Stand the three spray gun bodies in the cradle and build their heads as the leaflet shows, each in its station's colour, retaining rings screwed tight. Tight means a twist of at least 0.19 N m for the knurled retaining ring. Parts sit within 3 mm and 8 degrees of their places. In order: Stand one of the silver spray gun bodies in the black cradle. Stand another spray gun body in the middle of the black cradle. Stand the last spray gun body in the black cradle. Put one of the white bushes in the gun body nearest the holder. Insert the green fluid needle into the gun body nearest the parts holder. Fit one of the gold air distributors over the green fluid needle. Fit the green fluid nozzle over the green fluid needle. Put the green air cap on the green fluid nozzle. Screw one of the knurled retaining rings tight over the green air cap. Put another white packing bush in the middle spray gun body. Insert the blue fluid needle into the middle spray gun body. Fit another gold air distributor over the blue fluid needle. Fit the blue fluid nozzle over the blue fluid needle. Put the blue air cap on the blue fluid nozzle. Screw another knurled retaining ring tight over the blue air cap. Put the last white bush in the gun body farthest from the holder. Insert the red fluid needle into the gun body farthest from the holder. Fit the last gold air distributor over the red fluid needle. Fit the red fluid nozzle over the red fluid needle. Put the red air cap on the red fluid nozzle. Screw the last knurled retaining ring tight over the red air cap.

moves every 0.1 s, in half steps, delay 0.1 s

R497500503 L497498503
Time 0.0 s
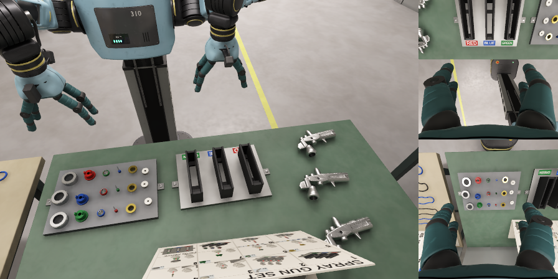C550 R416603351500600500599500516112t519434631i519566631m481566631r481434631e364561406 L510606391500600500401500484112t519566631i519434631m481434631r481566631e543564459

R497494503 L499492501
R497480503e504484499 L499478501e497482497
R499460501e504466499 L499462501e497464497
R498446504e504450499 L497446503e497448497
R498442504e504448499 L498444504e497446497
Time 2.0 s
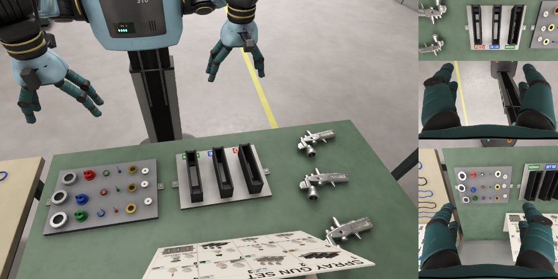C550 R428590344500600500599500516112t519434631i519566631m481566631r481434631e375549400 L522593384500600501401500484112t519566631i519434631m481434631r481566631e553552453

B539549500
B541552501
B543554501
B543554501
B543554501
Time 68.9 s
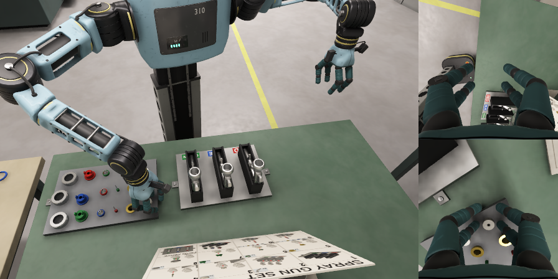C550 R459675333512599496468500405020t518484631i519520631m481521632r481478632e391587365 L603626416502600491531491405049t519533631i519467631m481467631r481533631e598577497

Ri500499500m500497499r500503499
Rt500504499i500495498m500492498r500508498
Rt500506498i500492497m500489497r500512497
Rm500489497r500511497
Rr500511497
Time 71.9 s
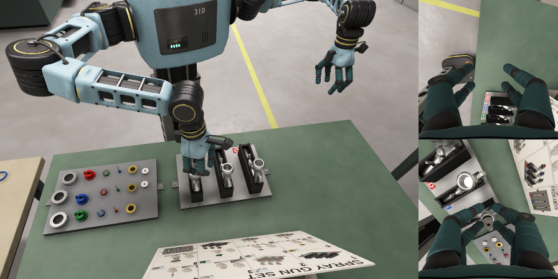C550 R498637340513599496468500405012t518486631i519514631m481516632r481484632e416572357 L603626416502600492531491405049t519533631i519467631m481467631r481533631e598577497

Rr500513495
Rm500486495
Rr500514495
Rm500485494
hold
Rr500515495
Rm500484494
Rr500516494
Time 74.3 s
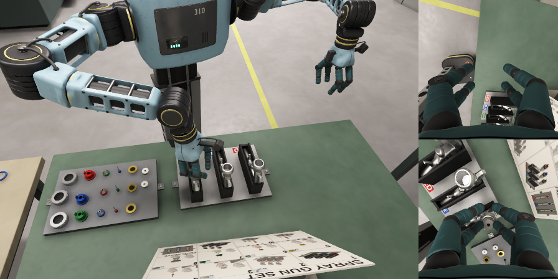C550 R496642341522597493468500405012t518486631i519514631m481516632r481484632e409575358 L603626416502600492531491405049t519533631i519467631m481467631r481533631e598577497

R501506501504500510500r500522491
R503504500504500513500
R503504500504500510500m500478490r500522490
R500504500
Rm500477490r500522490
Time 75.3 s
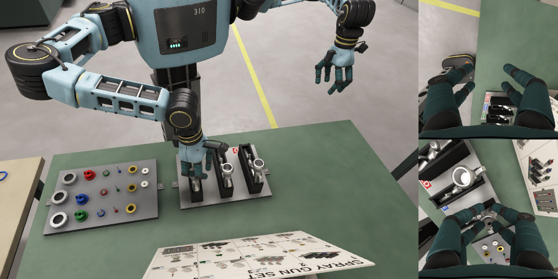C550 R496643341514599495468500405012t518486631i519514631m481514631r481486631e414574357 L603626416502600492531491405049t519533631i519467631m481467631r481533631e598577497

hold
hold
R499504501t500498500i500501500m500480490r500520491
Rt500488500i500512500m500492493r500508494
Rt500488500m500494494r500506494
Rm500498496r500502496
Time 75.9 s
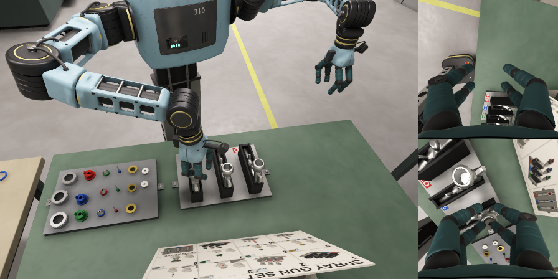C550 R496643341514599495468500405023t518480631i519519631m481512629r481487630e414574356 L603626416502600492531491405049t519533631i519467631m481467631r481533631e598577497

Rm500500498r500500497
Rm500503499r500498499
Rm500505501r500496500
R497494500m500509503r500494502
R497484500m500510504r500491503
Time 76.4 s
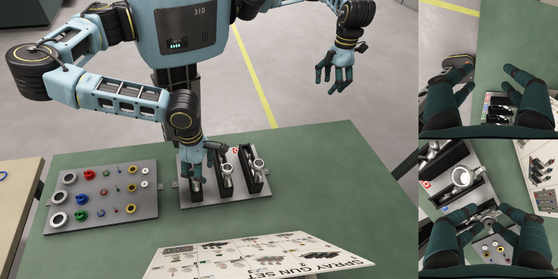C550 R496643341514599495468500405036t518474631i519526631m481515627r481484627e414575356 L603626416502600492531491405049t519533631i519467631m481467631r481533631e598577497

R497478500m500510503r500491503
R497474503m500506502
R497478503
Rr500498501
hold
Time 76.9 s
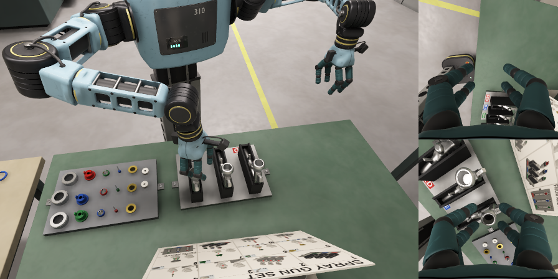C550 R496639341515599495468500405036t518474631i519526631m481525631r481475630e413573357 L603626416502600492531491405049t519533631i519467631m481467631r481533631e598577497

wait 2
Ri500501500m500501500
Rt500493502i500507502m500507502r500493502
Rt500480503i500520503m500521503r500480503
Rt500470501i500532501m500533501r500468501
Rt500471499i500533498m500533498r500467498
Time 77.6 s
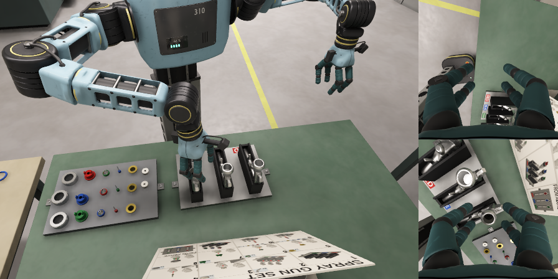C550 R496639341514599495468500405060t518461634i519537634m481537634r481463634e413573357 L603626416502600492531491405049t519533631i519467631m481467631r481533631e598577497

Rt500478497i500524497m500523497
hold
Rr500495499
hold
Rt500507500i500493500m500493500r500507500
R492500500t500512500i500488500m500489500r500512500
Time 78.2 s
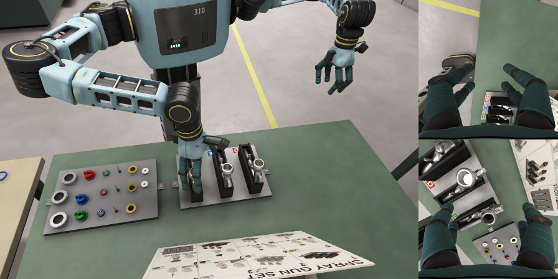C550 R496639341514599495468500405112t518434631i519566631m481565631r481434631e413573357 L603626416502600492531491405049t519533631i519467631m481467631r481533631e598577497

R483498502t500512500m500489500
R469498501500498497500t500511499i500490499m500490499r500510499
R454498503499496496500t500511499i500490499m500490499r500511499e453494513
R436500503497494494500t500512493i500489497m500489497r500511496e437500519
R423504504497494494500t500514486i500488490m500488490r500512489e422504527
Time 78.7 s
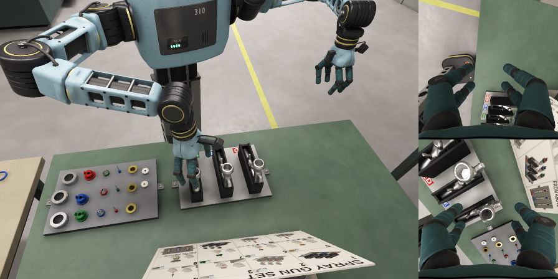C550 R492639341516599495469500405083t518451631i519551631m481550631r481450631e409573358 L603626416502600492531491405049t519533631i519467631m481467631r481533631e598577497

R415506504498494491500t500516483i500484485m500485485r500518483
R410512505499494493500t500513486i500485483m500485483r500515484
R410516505499492493500t500510491i500488487m500488487r500512488
R409522503499492493500t500509495i500491491m500491491r500508492
R411526502498492491500t500509498i500491495m500491495r500508496
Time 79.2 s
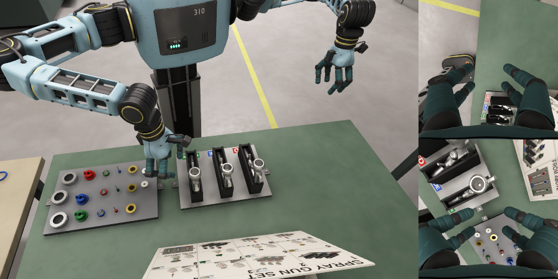C550 R475640342522597494474500404040t518473611i519530614m481530614r481471614e390575366 L603626416502600492531491405049t519533631i519467631m481467631r481533631e598577497

R412532503498494491500t500508499i500491497m500491497r500509497
R416536505499494493500i500491499m500491499r500508499
R418540504499492493500t500506497i500494496m500494496r500506496
R420542504499492493500t500501500i500496500m500496500r500503500
R420546504499492493500t500505497i500493496m500493496r500507496
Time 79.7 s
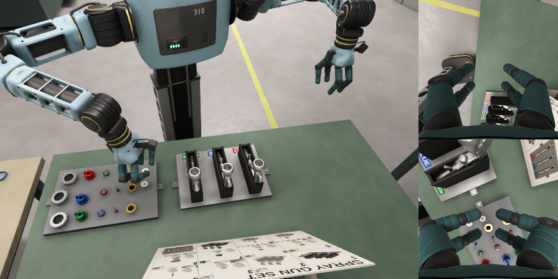C550 R456647342529596494479500402018t518484609i519518609m481518609r481482609e373581380 L603626416502600492531491405049t519533631i519467631m481467631r481533631e598577497

R422548505499494493500t500499501i500500501m500500501r500500501
R422548505499494493500t500498501i500501501m500501501
R429552504499494493500t500497502r500498502
R440554502497494494500
R457554503499496496500
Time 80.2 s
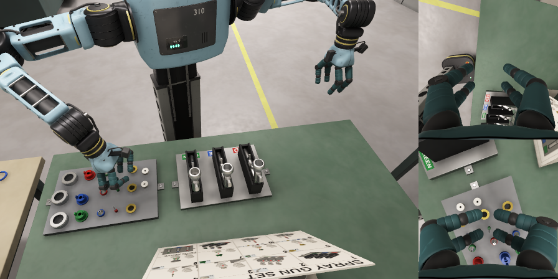C550 R440658343535594495485500401015t518484609i519516608m481516608r481484608e365584393 L603626416502600492531491405049t519533631i519467631m481467631r481533631e598577497

R473548503
R486536502
R493524501
hold
R500504503
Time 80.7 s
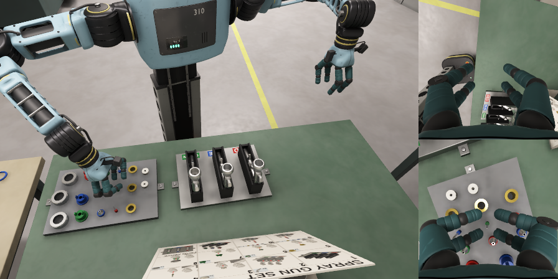C550 R434668343537593495486500401016t518484609i519516609m481516609r481484609e364585395 L603626416502600492531491405049t519533631i519467631m481467631r481533631e598577497

hold
hold
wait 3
R500506503
R500514503
R500524503
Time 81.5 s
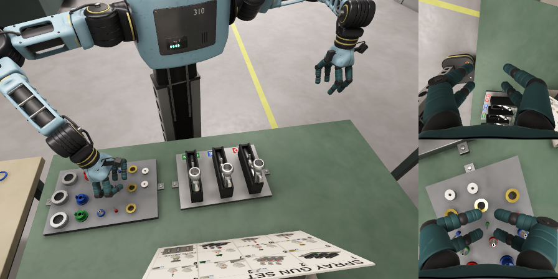C550 R434669343537593495486500401016t518484609i519516609m481516609r481484609e364585395 L603626416502600492531491405049t519533631i519467631m481467631r481533631e598577497

R500528503
R500528503
R500522503
hold
hold
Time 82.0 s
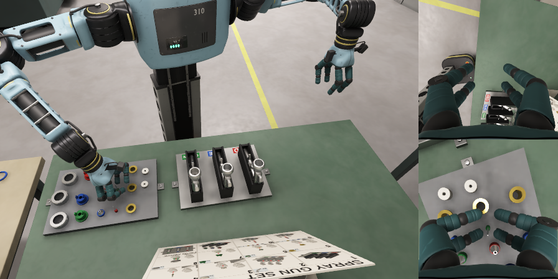C550 R434674343537593495487500401016t518484609i519516609m481516609r481484609e365585392 L603626416502600492531491405049t519533631i519467631m481467631r481533631e598577497

hold
hold
R499500501
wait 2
Rt500505500i500496500m500495500r500505500
hold
Rt500505500i500496500
Rt500505500i500496500m500495500r500505500
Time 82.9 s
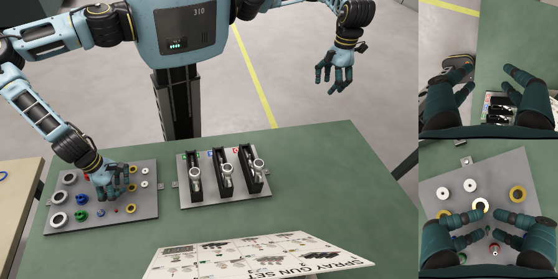C550 R434675343537593495486500401010t518487609i519514609m481513609r481487609e366586392 L603626416502600492531491405049t519533631i519467631m481467631r481533631e598577497

Rt500505500i500496500m500495500r500505500
Rt500505500i500496500r500505500
Rt500504500i500496500m500495500r500505500
Ri500496500m500501500r500499500
R500494503t500500499i500499500m500499499r500501499
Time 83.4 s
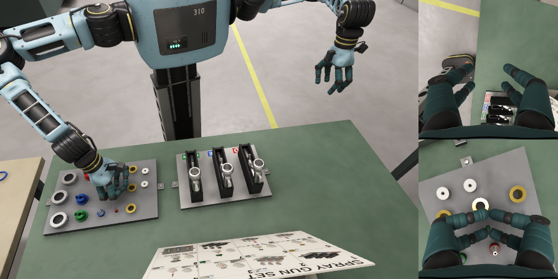C550 R434675343537593495486500401000t518494609i519509609m481508609r481492609e366585392 L603626416502600492531491405049t519533631i519467631m481467631r481533631e598577497

R500484503t500501499i500498499m500497498r500503498
R499466501i500499498
R499446501t500502499
R511428501r500503498
R533414500
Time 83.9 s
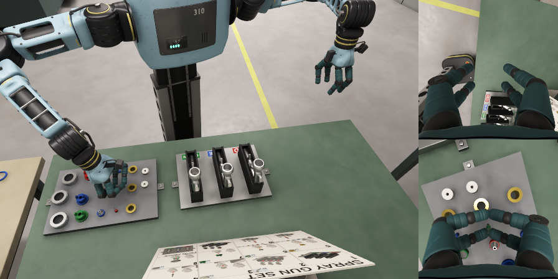C550 R434670343537593495486500401000t519495609i519508609m481508609r481493609e364585394 L603626416502600492531491405049t519533631i519467631m481467631r481533631e598577497

R559408501i500498499
R582412499
R598420498
R603424499e542482430
R606426499e551474425 Le499500501
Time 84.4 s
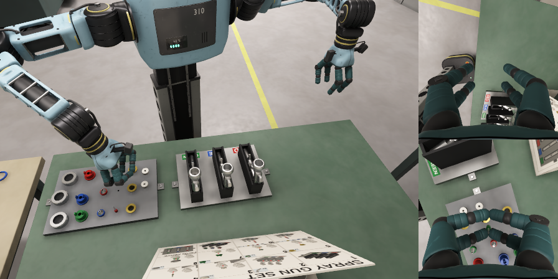C550 R447651343536593495486500401000t519495609i519508608m481508609r481493609e366584390 L603626416502600492531491405049t519533631i519467631m481467631r481533631e598577497

R606430499
R609438499
R615446499
R619458498
R623472500e599470431
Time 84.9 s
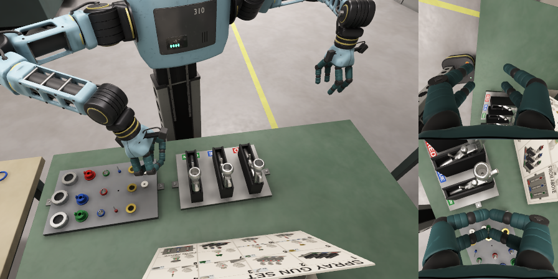C550 R471637342536593495486500401000t519495609i519508608m481508609r481493609e380578373 L603626416502600492531491405049t519533631i519467631m481467631r481533631e598577497

R618490500e600476441
R608508500e598488450
R581522500e574500466
R547530501
R517526501
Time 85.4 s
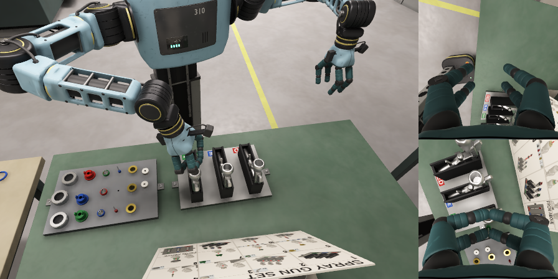C550 R495635342536593496487501401000t519495609i519508608m481508609r481493609e401573360 L603626416502600492531491405049t519533631i519467631m481467631r481533631e598577497

hold
R497506500
hold
hold
hold
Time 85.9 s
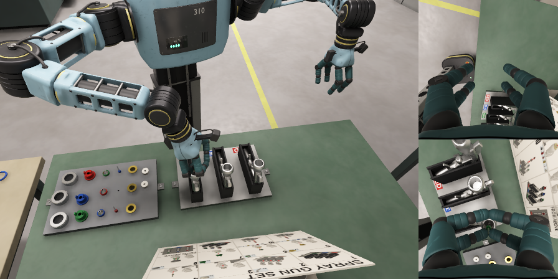C550 R498639342536593495486500401000t519495609i519508608m481508609r481493609e404575359 L603626416502600492531491405049t519533631i519467631m481467631r481533631e598577497

hold
hold
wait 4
R497502500501500504500
R497508500504500510500
R497520500504500510500
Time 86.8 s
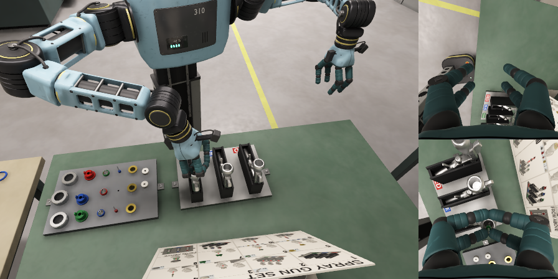C550 R498639342535593496486500401000t519495609i519508608m481508609r481493609e404575359 L603626416502600492531491405049t519533631i519467631m481467631r481533631e598577497

R499532501502500509500
R497534503
R497530503
R496522501500500500500
R497518503t500501499i500499499
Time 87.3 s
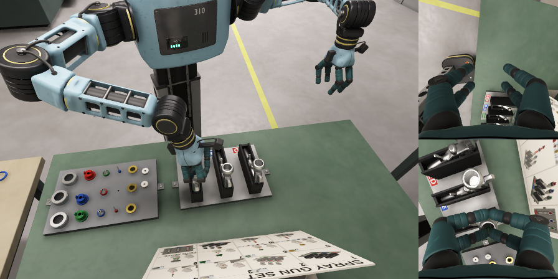C550 R498645342531595497486501401000t519495609i519508608m481508609r481493609e407576358 L603626416502600492531491405049t519533631i519467631m481467631r481533631e598577497

hold
hold
hold
Rt500500499
Rt500496500i500503500m500502499r500498499
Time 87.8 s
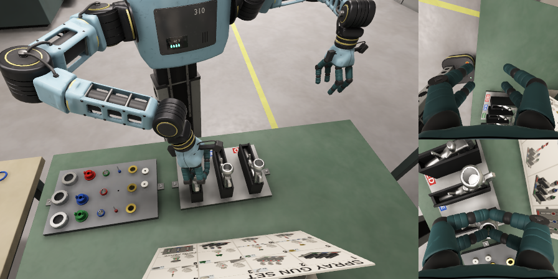C550 R498647342531595497486501401000t519495609i519508608m481508609r481493609e408577358 L603626416502600492531491405049t519533631i519467631m481467631r481533631e598577497

Rt500488501i500509501m500510500r500490500
Rt500487500i500514501m500514500r500485500
Rt500486500m500513500
Ri500508500m500511501r500490501
Rm500508501
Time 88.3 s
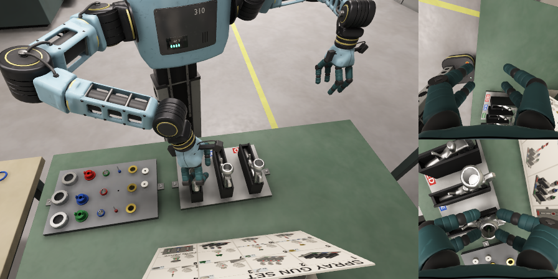C550 R498647342531595497486501401025t519480609i519521609m481520608r481480609e408577358 L603626416502600492531491405049t519533631i519467631m481467631r481533631e598577497

R497500500m500503501r500498500
R497498500m500500501
R497486500m500499500
R493474501
R472462496497500500500
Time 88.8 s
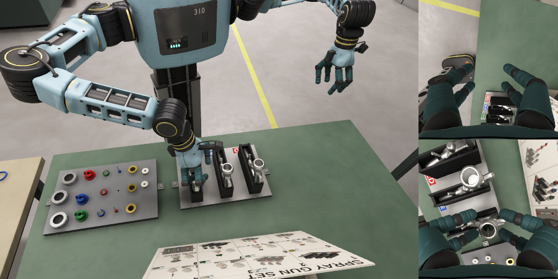C550 R498646341531595497486501401031t519477609i519523609m481524609r481477609e407577358 L603626416502600492531491405049t519533631i519467631m481467631r481533631e598577497

R443458487497500497500
R411470475496500496500
R387490469497500494500e404504546
R376516466500500494500
R376536466500500494500
